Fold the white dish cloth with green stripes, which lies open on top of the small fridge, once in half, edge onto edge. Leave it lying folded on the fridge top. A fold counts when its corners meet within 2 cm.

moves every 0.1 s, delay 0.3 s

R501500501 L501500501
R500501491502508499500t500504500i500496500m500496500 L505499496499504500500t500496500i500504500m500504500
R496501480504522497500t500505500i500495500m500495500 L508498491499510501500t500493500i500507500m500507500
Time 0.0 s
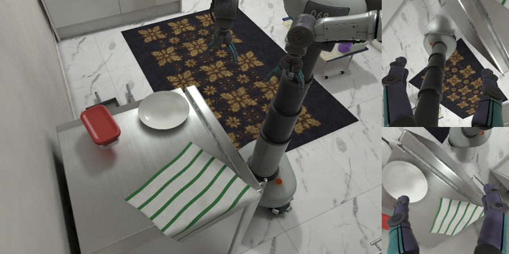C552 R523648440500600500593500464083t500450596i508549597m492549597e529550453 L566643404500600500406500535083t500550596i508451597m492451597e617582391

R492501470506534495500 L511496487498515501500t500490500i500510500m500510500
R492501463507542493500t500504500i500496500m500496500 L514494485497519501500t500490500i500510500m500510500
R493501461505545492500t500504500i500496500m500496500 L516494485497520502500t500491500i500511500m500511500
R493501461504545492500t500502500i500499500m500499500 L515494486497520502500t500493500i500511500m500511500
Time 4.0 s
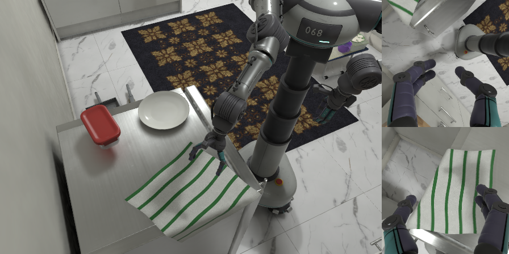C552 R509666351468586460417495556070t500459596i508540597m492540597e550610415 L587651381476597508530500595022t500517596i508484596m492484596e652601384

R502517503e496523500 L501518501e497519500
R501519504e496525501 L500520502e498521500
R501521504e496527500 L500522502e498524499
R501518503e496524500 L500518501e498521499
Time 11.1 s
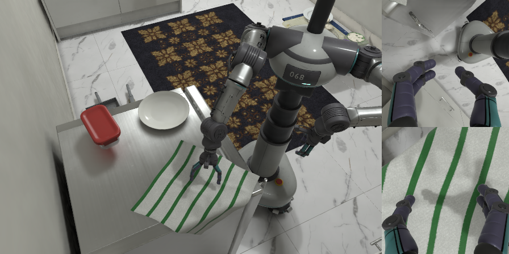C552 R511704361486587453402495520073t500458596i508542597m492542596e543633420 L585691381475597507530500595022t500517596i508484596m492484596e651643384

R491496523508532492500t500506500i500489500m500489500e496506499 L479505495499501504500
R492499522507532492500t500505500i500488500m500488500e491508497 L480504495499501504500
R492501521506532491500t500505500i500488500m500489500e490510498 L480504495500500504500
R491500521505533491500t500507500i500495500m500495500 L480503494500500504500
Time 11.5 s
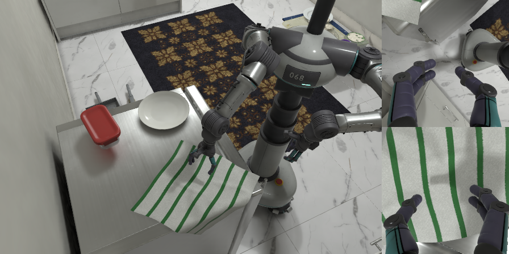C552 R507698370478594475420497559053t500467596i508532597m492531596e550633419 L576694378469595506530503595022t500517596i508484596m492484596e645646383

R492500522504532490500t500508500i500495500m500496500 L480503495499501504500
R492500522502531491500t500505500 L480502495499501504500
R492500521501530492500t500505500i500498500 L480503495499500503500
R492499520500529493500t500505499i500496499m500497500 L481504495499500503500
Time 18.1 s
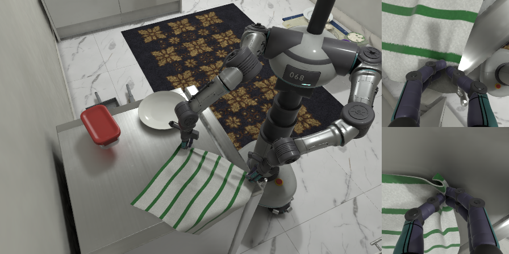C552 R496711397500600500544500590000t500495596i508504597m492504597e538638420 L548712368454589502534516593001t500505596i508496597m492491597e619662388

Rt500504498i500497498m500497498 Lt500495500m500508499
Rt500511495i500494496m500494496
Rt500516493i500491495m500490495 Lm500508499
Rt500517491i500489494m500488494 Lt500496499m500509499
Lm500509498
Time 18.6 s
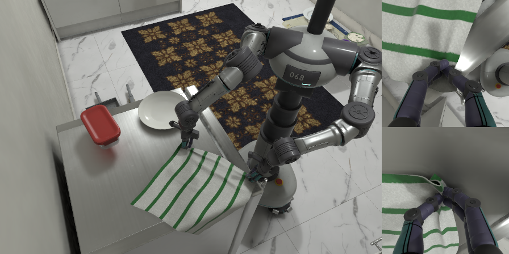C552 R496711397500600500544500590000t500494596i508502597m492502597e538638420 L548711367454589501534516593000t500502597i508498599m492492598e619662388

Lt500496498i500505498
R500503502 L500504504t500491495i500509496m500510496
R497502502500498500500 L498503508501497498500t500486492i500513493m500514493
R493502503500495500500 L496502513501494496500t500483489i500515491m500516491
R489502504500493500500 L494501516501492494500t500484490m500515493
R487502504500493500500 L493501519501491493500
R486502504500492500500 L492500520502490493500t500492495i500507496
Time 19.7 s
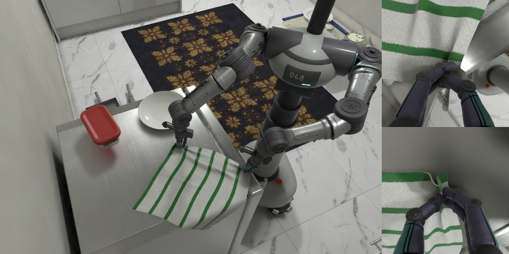C552 R490711398500600500534500594000t500496596i508502597m492501597e533640422 L545712375463593498521511597000t500492593i508506594m492503594e613659390

R492502504500495500500 L496501512501494496500
R496502502 L498501508
R499502502501499500500 L500500504500499499500
R500502502 Lm500505497
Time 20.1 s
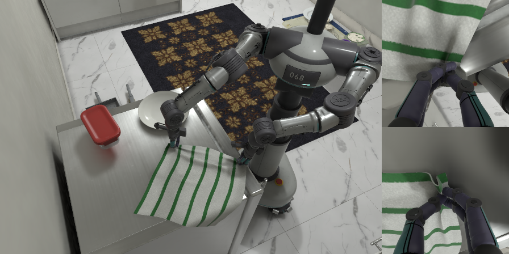C552 R485711398500600500522500597000t500496596i508502597m492501597e528642424 L541712382472596497509506599000t500492592i508507594m492503594e607658394

hold
hold
hold
hold
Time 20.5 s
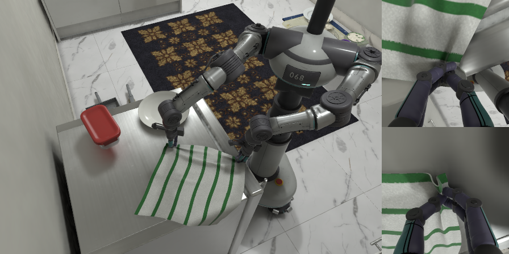C552 R483711398500600500520500598000t500496596i508502597m492501597e527643424 L541712383474596496506506600000t500492592i508507594m492503594e605658396

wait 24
L501495501t500495496i500504498m500504498
L501490501t500506501i500494501m500495501
L501489501499503501500t500519503i500482502m500485502
L500491500499506502500t500524503i500478502m500481502
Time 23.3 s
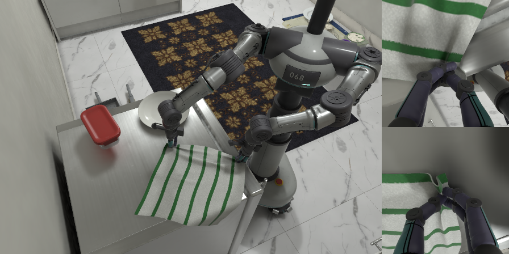C552 R483711398500600500520500598000t500496596i508502597m492501597e527643424 L541712383474596496506506600000t500492592i508507594m492503594e605658396

L499494500
L499496500500502501500
Li500493501
hold
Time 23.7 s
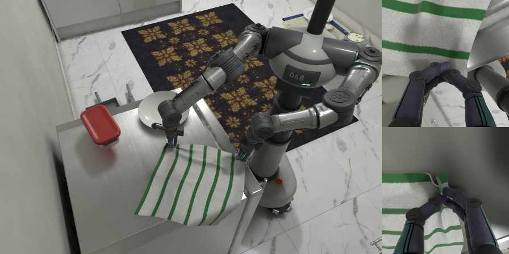C552 R483711398500600500520500598000t500496596i508502597m492501597e527643424 L541708383472596496510507599000t500501592i508499594m492496594e606655395

Lt500501500
hold
hold
L500500502500499500500
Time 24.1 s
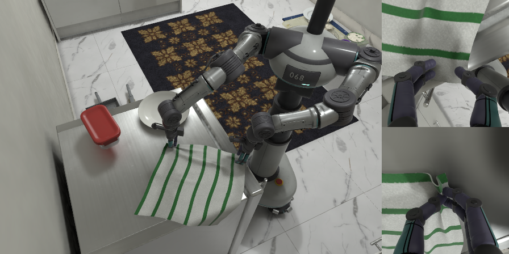C552 R483711398500600500520500598000t500496596i508502597m492501597e527643424 L540707383471596497512507599022t500517596i508483597m492483597e606655395

L499502506500497498500
L497505509500496496500
L497505509500496496500
L499503507500497497500
L500503505
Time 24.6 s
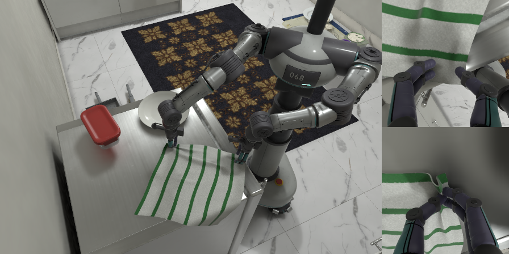C552 R483711398500600500520500598000t500496596i508502597m492501597e527643424 L540707383473596497510506599023t500517596i508483597m492483597e605655396

L501504502
L501504501
hold
hold
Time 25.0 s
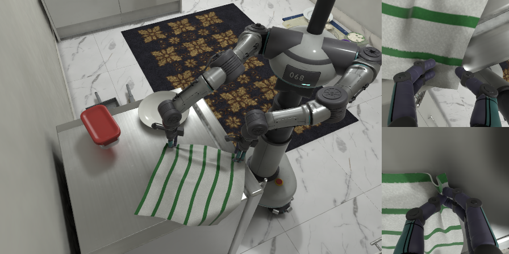C552 R483711398500600500520500598000t500496596i508502597m492501597e527643424 L538710386477597496506506600023t500517596i508483597m492483597e602656398

L501501502
hold
hold
L501501501
hold
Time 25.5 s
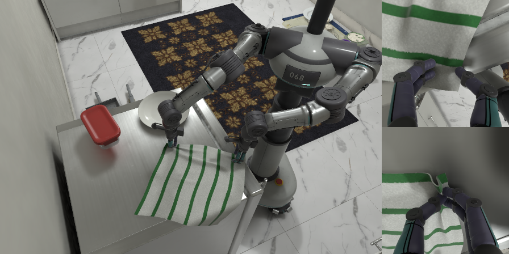C552 R483711398500600500520500598000t500496596i508502597m492501597e527643424 L538711386477597496506506600023t500517596i508483597m492483597e602657398

hold
L502501502
hold
hold
hold
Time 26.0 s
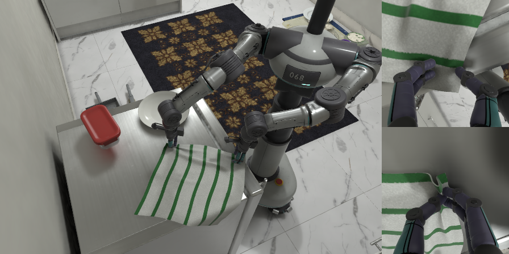C552 R483711398500600500520500598000t500496596i508502597m492501597e527643424 L538711386477597496506506600023t500517596i508483597m492483597e602657399

L501501501
L501502501
L501502502
hold
L501501502
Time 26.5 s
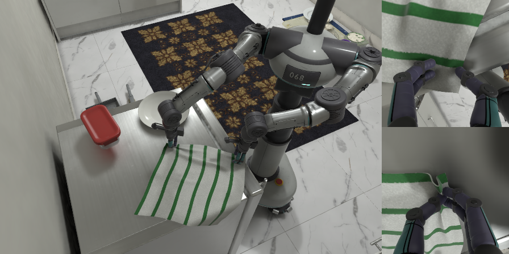C552 R483711398500600500520500598000t500496596i508502597m492501597e527643424 L538712386477597496506506600023t500517596i508483597m492483597e602658399

L501502501t500501501
hold
hold
Lt500502501
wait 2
Lt500498501i500504500m500503500
Lt500496500i500505500m500505500
L501502502499500499500t500496500i500505500
L501502501498500499500t500496500i500506500m500505500
L501502501498500499500t500496501i500506500m500505500
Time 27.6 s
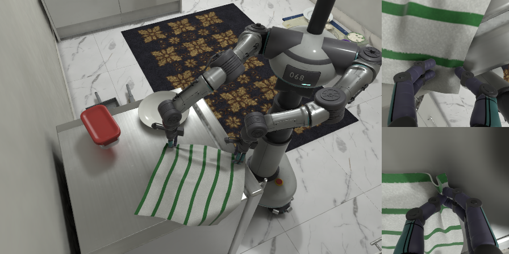C552 R483711398500600500520500598000t500496596i508502597m492501597e527643424 L538712386477597496506506600021t500516596i508484597m492484597e602658399

L501502501498500499500t500497501i500506500m500505500
Lt500496500i500506499m500505500
Lt500496500i500506499m500505500
Lt500496501i500505500
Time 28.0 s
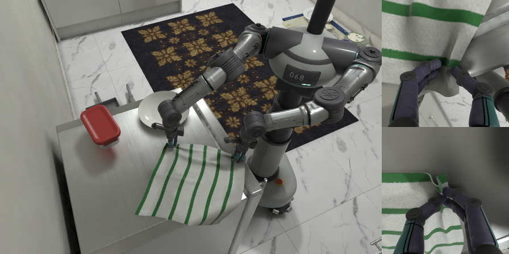C552 R483711398500600500520500598000t500496596i508502597m492501597e527643424 L538712386478597495506507600011t500511595i508490597m492488597e601658399

Li500505500m500504500
Lt500496500i500505500m500505500
Lt500495500i500506499
Lt500499500m500506500
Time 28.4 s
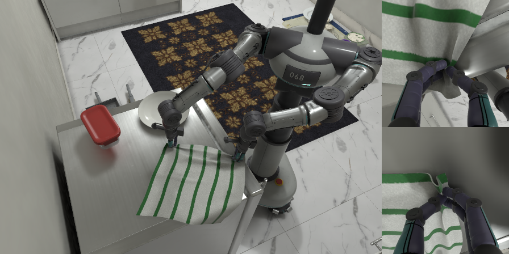C552 R483711398500600500520500598000t500496596i508502597m492501597e527643424 L538712386479597493506508599000t500506596i508496597m492493597e601658399

Lm500507499
Lt500496498m500504498
Lt500490495i500509495m500507496
Lt500485492i500513493m500511494
Lt500484491i500514492m500512494
hold
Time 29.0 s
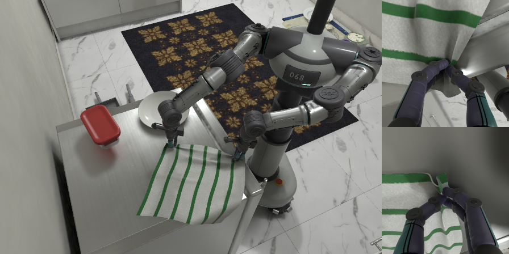C552 R483711398500600500520500598000t500496596i508502597m492501597e527643424 L538712386479597493506508599000t500505597i508498598m492495598e601657399

hold
R501499502 L502500502
R501496502 L501496502
R500489502500499501500t500514492 L500488503501499501500
R499481503500499503500m500491495 L500480505502499503500t500487493i500512494m500510496
R497473505500498504500 L499472508503499505500t500491496i500508496m500506498
